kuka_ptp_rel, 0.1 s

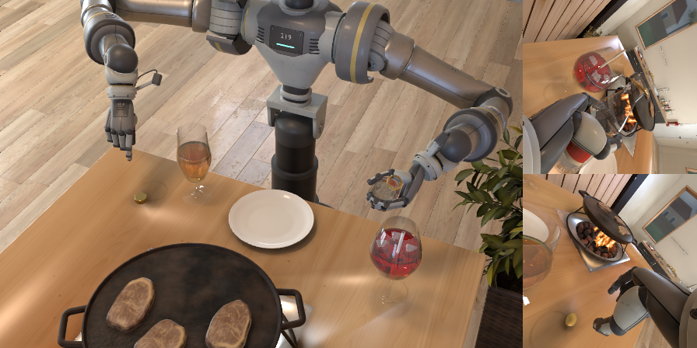R joints 108 67 -104 118 -101 56 -150, 504 -221 162, 0 0 -100, 90 43 0, 29, tips 12 11 104, 13 68 105, 5 36 62, -8 34 56, -18 33 50. L joints -30 65 38 120 103 -41 89, 458 336 203, 41 -91 0, -74 -34 59, 14, tips 14 -24 102, 18 -54 103, 4 -47 102, -10 -52 101, -23 -66 91. Torso joints 420. Camera 1442 545 1069, -69 -32 -64, -42 91 0

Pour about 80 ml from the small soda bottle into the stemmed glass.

R: GRIP(28.8)
L: PTP_REL {A1 0.15, A2 -0.52, A3 -2.16, A4 1.77, A5 -2.66, A6 3.03, A7 -0.84}
L: GRIP(0.5)
